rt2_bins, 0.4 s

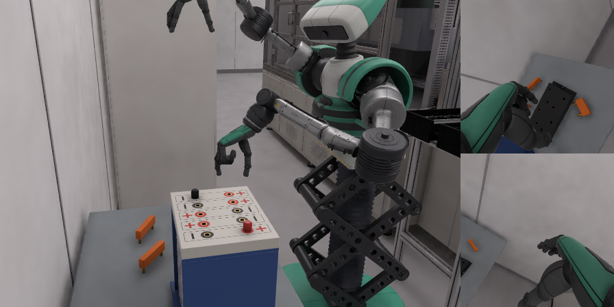R 543 -18 553, 0 0 -100, 100 0 0, 96, tips 15 -12 123, 21 106 124, 4 106 125, -13 107 122, -28 104 102. L 453 204 181, 3 23 -97, -95 32 5, 40, tips 15 -9 125, 15 -84 126, 6 -43 74, -10 -40 66, -21 -39 60. Base. Camera 622 1217 607, -15 -93 -34, -99 15 1

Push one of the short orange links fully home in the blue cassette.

0 128 128 128 128 128 128 0 128 128 128 128 128 128 128 128 128 128 128 128 128 128 128 127 100 59 173 107 101 146 128 128 128 128 128 128 128 128 128 128 128 128 128 128 128 128 128 128
